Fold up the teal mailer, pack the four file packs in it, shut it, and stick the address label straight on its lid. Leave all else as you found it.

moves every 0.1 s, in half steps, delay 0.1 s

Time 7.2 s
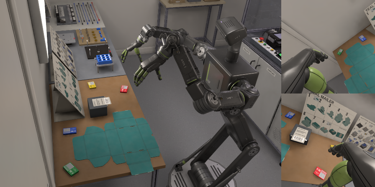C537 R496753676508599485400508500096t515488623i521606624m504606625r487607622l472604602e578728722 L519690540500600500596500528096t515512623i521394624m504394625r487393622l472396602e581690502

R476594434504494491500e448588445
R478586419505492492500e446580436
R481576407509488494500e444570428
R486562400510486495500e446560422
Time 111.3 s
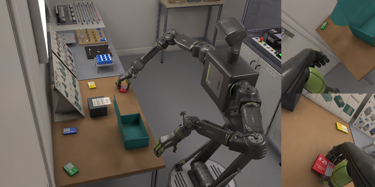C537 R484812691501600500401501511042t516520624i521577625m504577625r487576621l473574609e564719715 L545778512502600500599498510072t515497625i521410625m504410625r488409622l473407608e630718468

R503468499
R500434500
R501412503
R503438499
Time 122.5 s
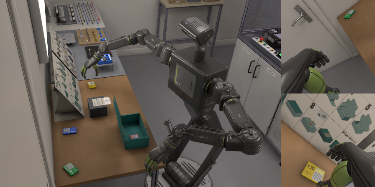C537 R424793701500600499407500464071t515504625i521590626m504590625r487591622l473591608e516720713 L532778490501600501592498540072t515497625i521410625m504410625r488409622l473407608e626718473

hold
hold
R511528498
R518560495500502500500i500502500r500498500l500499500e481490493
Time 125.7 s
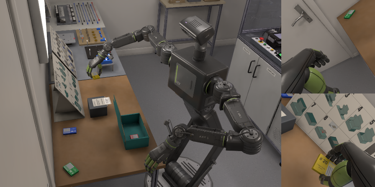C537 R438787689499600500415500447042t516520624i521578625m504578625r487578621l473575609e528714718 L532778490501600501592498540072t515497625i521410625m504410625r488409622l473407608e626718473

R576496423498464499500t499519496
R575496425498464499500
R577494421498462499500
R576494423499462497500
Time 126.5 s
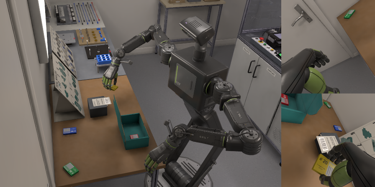C537 R469786656499600501456500410042t515520624i521578625m504578625r487578622l473575609e535713720 L532778490501600501592498540072t515497625i521410625m504410625r488409622l473407608e626718473

R554502435498462499500
R554506435498462499500
R555506433498464499500
R555506433500464500500
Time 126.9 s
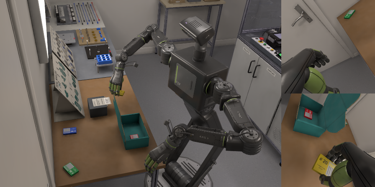C537 R481787642500600500483500401042t515520624i521578625m504578625r487578622l473575609e528713718 L532778490501600501592498540072t515497625i521410625m504410625r488409622l473407608e626718473

R554508435500464500500e449508484
R552510434500464500500e445510474
R550508425500464500500e429510466
R550504415498468499500
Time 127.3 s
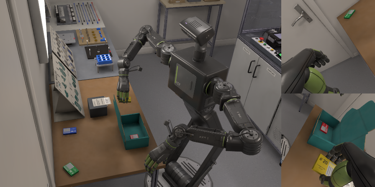C537 R493789627499600500511500401042t515520624i521578625m504578625r487578622l473575609e515715713 L532778490501600501592498540072t515497625i521410625m504410625r488409622l473407608e626718473

R545504408498478499500
R538504401500488500500
R527502399
R519504400e417512408
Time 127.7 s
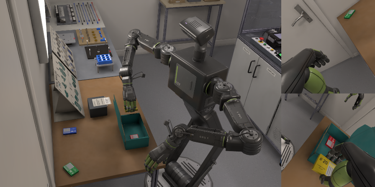C537 R502790606500600500526500403042t515520624i521578625m504578625r487578622l473575609e495718697 L532778490501600501592498540072t515497625i521410625m504410625r488409622l473407608e626718473

R516516408e429516407
R515536422e445526412
R505568451e465534432
R494590484
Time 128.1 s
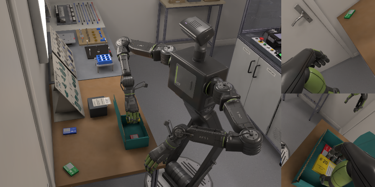C537 R505797587500600500526500403042t515520624i521578625m504578625r487578622l473575609e482723678 L532778490501600501592498540072t515497625i521410625m504410625r488409622l473407608e626718473

R493574503
R498546506
R500526504
R499514502t501515497i500493499m501494498
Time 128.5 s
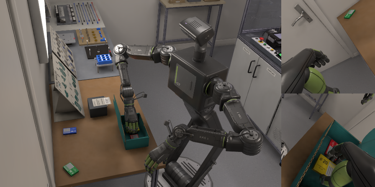C537 R504811586500600500526500403042t515520624i521578625m504578625r487578622l473575609e482729675 L532778490501600501592498540072t515497625i521410625m504410625r488409622l473407608e626718473

Rt500505499i500498500m500498500r500499500
Rt500499500i500501500m500501500r500501500l500501500
Rt500497500i500503500m500503500r500504500l500504500
Rt500496500i500505500m500505500r500506500l500506500
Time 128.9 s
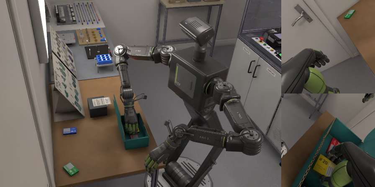C537 R503812586500600500526500403046t515518624i521580625m504579625r487579622l473576609e482729674 L532778490501600501592498540072t515497625i521410625m504410625r488409622l473407608e626718473

R501500503t500491500i500507500m500507500r500506500l500508500
Rt499490500i500504500m500507500r500502500
Rt499490500i500501500m500506500l500504500
R502496501t500494500m500505500r501500500l500503500
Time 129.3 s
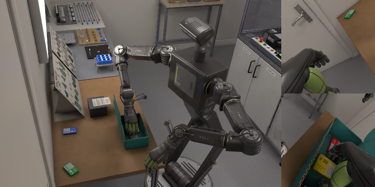C537 R503812586500600500526500403061t515509624i521585625m504586625r487584622l473584609e482729675 L532778490501600501592498540072t515497625i521410625m504410625r488409622l473407608e626718473

R502476504t501500500
R502452504t500503500i500499500m500500501
R506424502t500503500m500496500
R509408504t500503500m500499500l500501500
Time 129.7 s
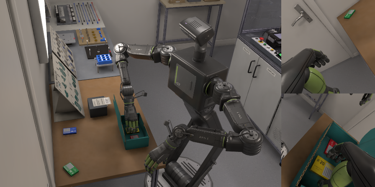C537 R504802586500600500526500403061t515509624i521584625m504587625r488584622l473586609e482725677 L532778490501600501592498540072t515497625i521410625m504410625r488409622l473407608e626718473

R504418531t500501500m500497500
R494442561t500499500i500501500m500499500r499501500l500501500
R488466585
R484486599t500498500i500502500m500501500r500502500l500501500
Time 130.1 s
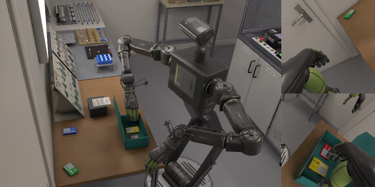C537 R503789598500600500526500403060t515509624i521584625m504585625r487585622l473587609e491718693 L532778490501600501592498540072t515497625i521410625m504410625r488409622l473407608e626718473

R482496605500502500500r500502500
R482498598500504500500
R490498560
hold
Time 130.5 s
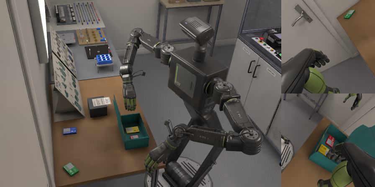C537 R499788617500600499524499403062t515508624i521586625m504586625r487586622l473588609e508716708 L532778490501600501592499540072t515497625i521410625m504410625r488409622l473407608e626718473

hold
R499500497
hold
hold
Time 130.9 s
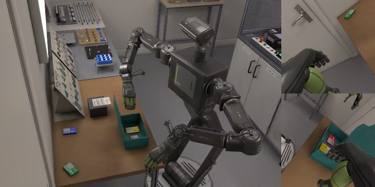C537 R499789617500600500524500403062t515508624i521586625m504586625r487587621l473588609e508716708 L532778490501600501592498540072t515497625i521410625m504410625r488409622l473407608e626718473

R501498503
R501500503
hold
hold
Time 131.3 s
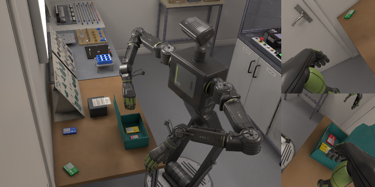C537 R499789617500600500524500403062t515508624i521586625m504586625r487587621l473588609e508716708 L532778490501600501592498540072t515497625i521410625m504410625r488409622l473407608e626718473

R502498501
hold
R490494522500508500500t500497500i500503500m500502500r500502500l500501500
R469486556500522500500
R458484573500530500500t500495500i500504500m500504500r500504500l500504499e576496542
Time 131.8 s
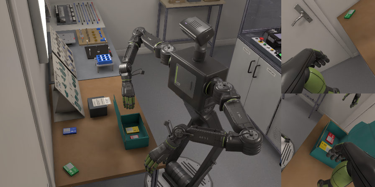C537 R495788623500600500516500401066t515506624i521588625m504587625r487588622l473590609e514715712 L532778490501600501592498540072t515497625i521410625m504410625r488409622l473407608e626718473

R457486567500534500500i500503500e565500532
R454488553500536500500t500495500i500504500m500505500r500505500l500505498e548498521
R450490544500536500500t500497500l500503499e533496514
R447492535500536500500t500496500i500504500m500505500r500505500l500504498e518498509
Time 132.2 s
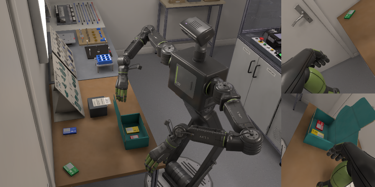C537 R485785635500600499489499401076t515501624i521592625m504592625r487593622l473593608e526714718 L532778490501600501592499540072t515497625i521410625m504410625r488409622l473407608e626718473

R444492521502536501500t500497500i500503500r500503500e502500501
R441492507502536501500t500495500i500505500m500504500r500504500l499504498e484500495
R439494494500536500500t500497500e470500488
R436496485500536500500t500496500i500504500m500504500r500504500l499506497e459502483
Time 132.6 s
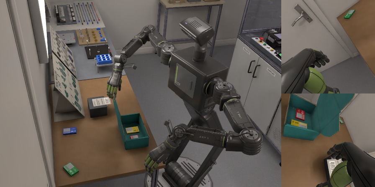C537 R471784637500600500462500407085t515496624i521597625m504597625r487597622l473594607e524714717 L532778490501600501592498540072t515497625i521410625m504410625r488409622l473407608e626718473

R437498476500536500500e450504477
R435496472501536503500t500496500i500504500m500505500r500504500l499507497e451504473
R435494472501536503500m500503500
R436492470500536500500t500496500i500503500m500504500r500504500l499506497
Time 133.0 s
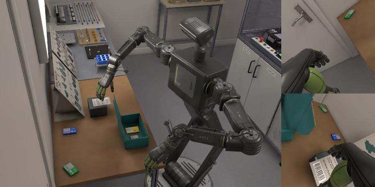C537 R456784632500600500438500421095t515492624i521602625m504601625r487601622l472600605e512715711 L532778490501600501592498540072t515497625i521410625m504410625r488409622l473407608e626718473

R441492469500536500500
R444492461501536503500t501497499i500502499m500503500r500503500l500502499
R444494450501536503500l500502499
R451498432500536500500e428500434
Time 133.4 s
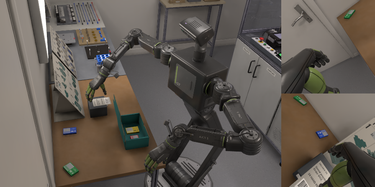C537 R443783623500600500419500441096t515489623i521604625m504604625r487605622l472603603e500716702 L532778490501600501592498540072t515497625i521410625m504410625r488409622l473407608e626718473

R460498415500534500500e423498417
R465496403501532503500e427502407
R467496400502532501500e432504399
R464498405500530500500e441504393
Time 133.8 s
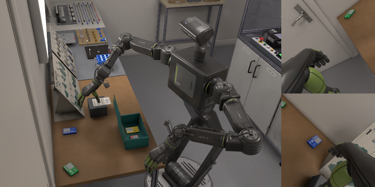C537 R434783603500600500407500463096t515489623i521605624m504605625r487605622l472604602e484716682 L532778490502600501592498540072t515497625i521410625m504410625r488409622l473407608e626718473

R457508412499526502500
R445522424499520502500
R433530438499514502500
R424538451499508502500
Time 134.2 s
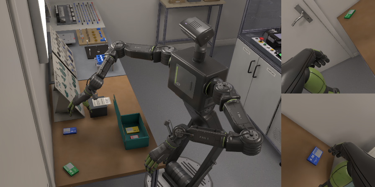C537 R421787585500600500402500479096t515488623i521605624m504605625r487605622l472604602e475720659 L532778490501600501592498540072t515497625i521410625m504410625r488409622l473407608e626718473

R422544459499504502500
R442536472
R475516491e498508463
R496502502501500503500
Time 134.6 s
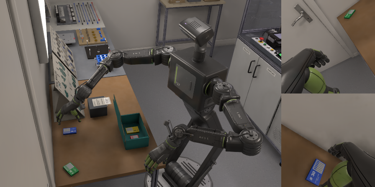C537 R409795578501600500402501481096t515488623i521605624m504605625r487605622l472604602e474724646 L532778490502600501592498540072t515497625i521410625m504410625r488409622l473407608e626718473

hold
R502500504
hold
hold
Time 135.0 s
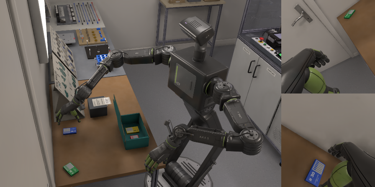C537 R409795579499600500402500481096t515488623i521605624m504605625r487605622l472604602e474724645 L532778490501600501592498540072t515497625i521410625m504410625r488409622l473407608e626718473

hold
hold
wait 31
R502526501
R503556499500498500500t500502501i500499501m500499500r500499500l500499501
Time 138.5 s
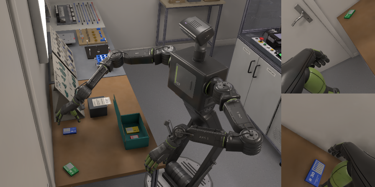C537 R409795578499600500402499481096t515488623i521605624m504605625r487605622l472604602e474725645 L532778490501600501592498540072t515497625i521410625m504410625r488409622l473407608e626718473

R503570499
R503566499500498500500t500506501i500494501m500495500r500495500l500497502
R502550501l500498501
R502526501t500505501i500498501m500499500l500497502
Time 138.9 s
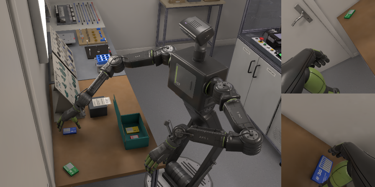C537 R409811578500600501402500479093t516493624i521600626m504602625r487602622l472602604e476733640 L532778490501600501592498540072t515497625i521410625m504410625r488409622l473407608e626718473

R502510501t500510502i500496501m500498500
Rt499500500i500499500m500499500
Ri500501499
Rt500501500i500505499m500499500r500497500l500498501
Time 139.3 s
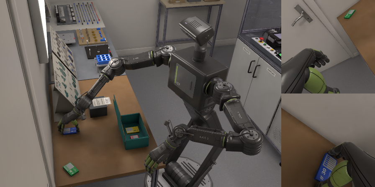C537 R409813578500600500402500479084t515498625i521595627m504600625r487600622l472599605e476734640 L532778490501600501592498540072t515497625i521410625m504410625r488409622l473407608e626718473

Rt500512501i500501500m500496500
Rt501522501i500495501m500494500r500497500
Rt501520500i499493501m500494500r500498500
Rt501517499i500492501m500495500r500497500l500498501
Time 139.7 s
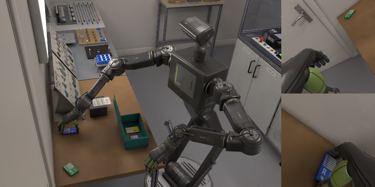C537 R409813578500600500402500479075t515506626i521596627m504596625r487597622l472597606e476734640 L532778490501600501592498540072t515497625i521410625m504410625r488409622l473407608e626718473

Ri500491501m500494500r500496500l500497501
R501498503t500515499i500490501m500493500r500496500
R501486503t500516499i500490500m500492500l500497501
R501468503t500517499i500490500
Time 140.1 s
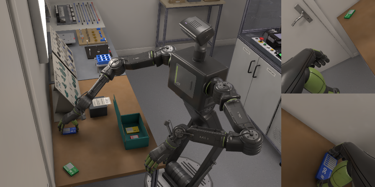C537 R409813578500600501402500479073t515507625i521595627m504595625r487595621l472594607e476734640 L532778490501600501592498540072t515497625i521410625m504410625r488409622l473407608e626718473

R501434503t500518499r500497500e493462519
R500416504l500499501e490454520
R501438503
hold
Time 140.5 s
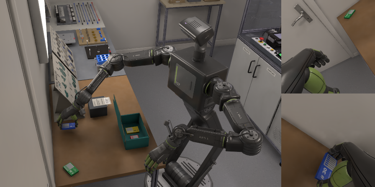C537 R408799578499600500402499479072t516507625i521594626m504594625r487594621l472593608e474726645 L532778490501600501592498540072t515497625i521410625m504410625r488409622l473407608e626718473

R502496501
hold
hold
hold
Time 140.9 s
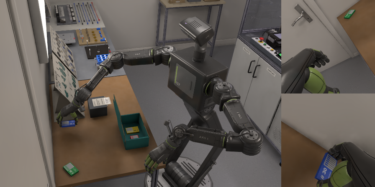C537 R409798578500600500402500479072t516507625i521594626m504594625r487594621l472592608e474726645 L532778490501600501592498540072t515497625i521410625m504410625r488409622l473407608e626718473

hold
R502496501
Rt499519498i500490501m501493500
hold
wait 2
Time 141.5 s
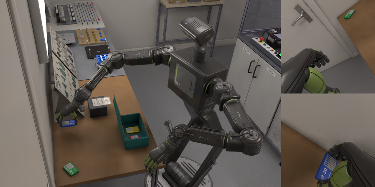C537 R409798578500600500402500479072t515507625i521594626m504594625r487594621l472592608e474726645 L532778490501600501592498540072t515497625i521410625m504410625r488409622l473407608e626718473

R532470513
R563442528500498500500
R574434543500494500500
R575444553500490500500e515464588
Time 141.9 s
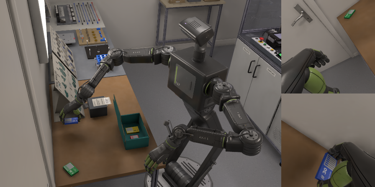C537 R417790582499600500402499478072t515507625i521594626m504594625r487594621l472592608e475721657 L532778490501600501592498540072t515497625i521410625m504410625r488409622l473407608e626718473

R565464568500484500500
R554482582501476498500
R541488591499472497500
R535490597499470497500
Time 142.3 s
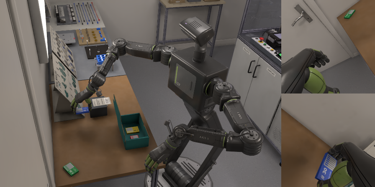C537 R430784598499600500407499464072t515507625i521594626m504594625r487594621l472592608e483717680 L532778490501600501592498540072t515497625i521410625m504410625r488409622l473407608e626718473

R539492599501468498500
R545494596500468500500
R553496587500468500500
R559498574501466498500
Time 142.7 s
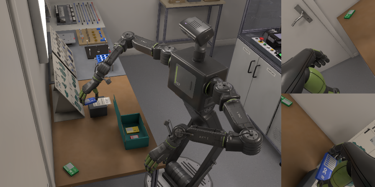C537 R439782619499600500418499443072t515507625i521594626m504594625r487594621l472592608e498716700 L532778490501600501592498540072t515497625i521410625m504410625r488409622l473407608e626718473

R564498556501464498500
R568500542498462499500
R569500533500462500500
R569500526501464498500
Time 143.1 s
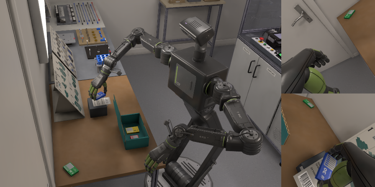C537 R453783631499600499436499423072t515507625i521594626m504594625r487594621l472592608e512715711 L532778490501600501592498540072t515497625i521410625m504410625r488409622l473407608e626718473

R570502524501464498500
R572504525501464498500e550502525 Le499500502
R575504524501464498500
R574502519500462500500
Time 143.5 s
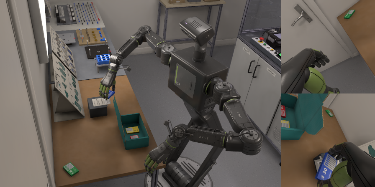C537 R468783636499600500460500409072t515507625i521594626m504594625r487594621l472592608e523715716 L532778490501600501592498540072t515497625i521410625m504410625r488409622l473407608e626718473

R569504511500462500500
R563504498501464498500
R556508479501464498500
R552510464500464500500
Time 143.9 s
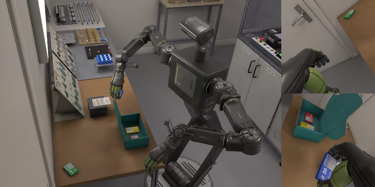C537 R483784637499600500487500401072t515507625i521594626m504594625r487594621l472592608e527714718 L532778490501600501592498540072t515497625i521410625m504410625r488409622l473407608e626718473

R549514450500464500500
R547516438501464498500
R546514425499466497500
R543508418498472499500
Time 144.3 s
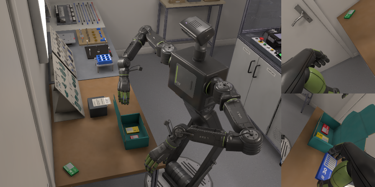C537 R493788625500600500515500401072t515507625i521594626m504594625r487594621l472592608e513715712 L532778490501600501592498540072t515497625i521410625m504410625r488409622l473407608e626718473

R539504411500482500500
R530500405499490502500
R526498400t501519499m499493500r501497500
R526496400e418504406
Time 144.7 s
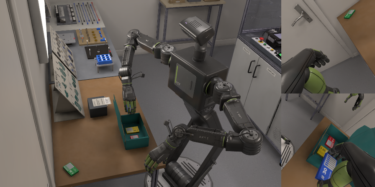C537 R501789605500600500527500404072t515507625i521594626m504594625r487594621l472592608e494718696 L532778490502600501592498540072t515497625i521410625m504410625r488409622l473407608e626718473

R526498398e424506394
R524502396e433512386
R524512401
R518518409
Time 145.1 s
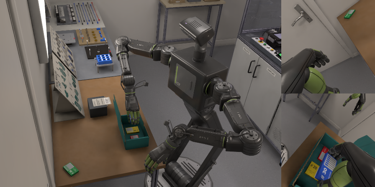C537 R506790582500600500527500404072t515507625i521594626m503594625r488594621l472592608e479720672 L532778490501600501592498540072t515497625i521410625m504410625r488409622l473407608e626718473

R511514445
hold
R500498504
hold
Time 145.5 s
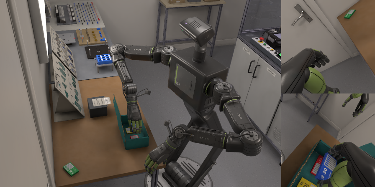C537 R508793572500600500527500404072t515507625i521594626m503594625r488594621l472592608e477723664 L532778489501600501592498540072t515497625i521410625m504410625r488409622l473407608e626718473

hold
hold
R499500502
R499500502
